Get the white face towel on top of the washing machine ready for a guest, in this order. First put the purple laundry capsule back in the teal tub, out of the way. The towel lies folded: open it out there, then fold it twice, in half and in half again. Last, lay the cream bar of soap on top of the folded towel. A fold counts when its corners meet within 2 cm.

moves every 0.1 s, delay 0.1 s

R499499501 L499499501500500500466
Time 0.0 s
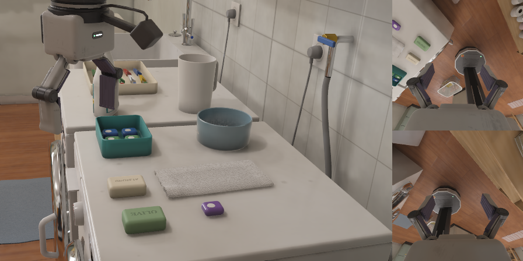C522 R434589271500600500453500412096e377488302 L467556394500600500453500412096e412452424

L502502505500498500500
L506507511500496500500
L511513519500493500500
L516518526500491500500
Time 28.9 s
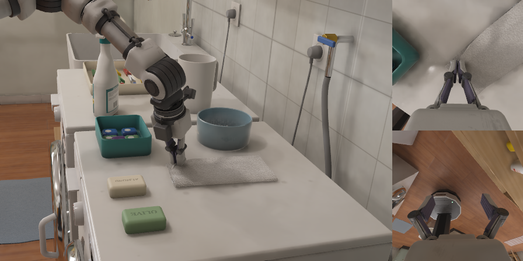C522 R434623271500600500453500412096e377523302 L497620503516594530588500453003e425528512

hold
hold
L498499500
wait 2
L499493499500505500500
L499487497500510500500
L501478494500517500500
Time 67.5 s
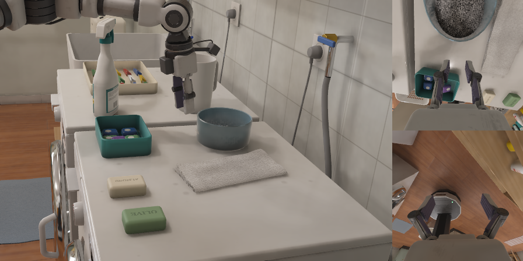C522 R434623271500600500453500412096e377524302 L499597531513599507549500413035e413538527

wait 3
L497499500
hold
L496499500
hold
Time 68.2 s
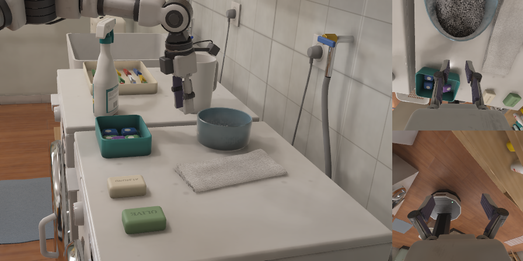C522 R434623271500600500453500412096e377524302 L499597531513599507549500413035e413538527

L497499500
hold
L498500497500502500513
L498501493500508501500
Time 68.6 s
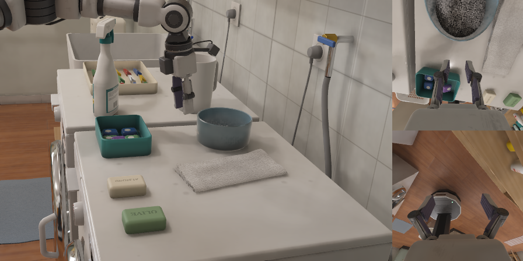C522 R434623271500600500453500412096e377524302 L499597531513599507549500413035e413538527

L499504487500514501500
L501506481501520502500
L502509476501525502500
L503510473501530503500
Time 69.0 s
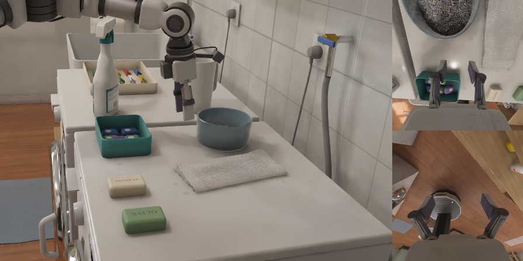C522 R434623271500600500453500412096e377524302 L500599526511599506529502404048e414536526

L503511472500532503500
L503511471500533503500
L503511470500533502500
L504511470500534503500
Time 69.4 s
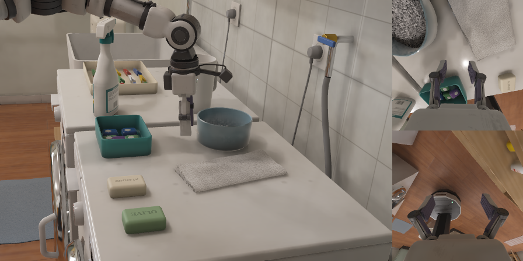C522 R434623271500600500453500412096e377524302 L501605514508600502484503401048e419531519

L504512471500534503500
L504512471500533503500
L503511471500532502500
L503510473501531502500
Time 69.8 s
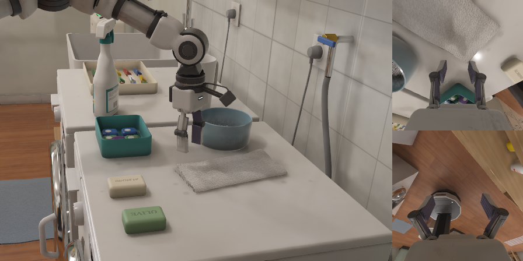C522 R434623271500600500453500412096e377523302 L504610502504600500441502419048e427526509

L502509475501529502500
L502507479500524502500
L501505484500518502500
L500503489500513501500
